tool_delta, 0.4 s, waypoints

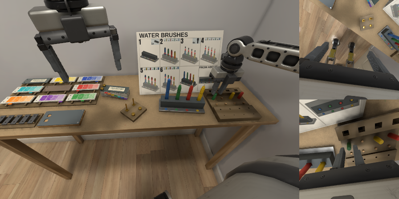R 315 381 435, 0 100 0, 100 0 6, 23. L -135 156 256, 0 100 0, 91 0 41, 110. Camera 448, 0 71 71, 100 0 0

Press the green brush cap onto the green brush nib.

R500500527500500500500 L500501500
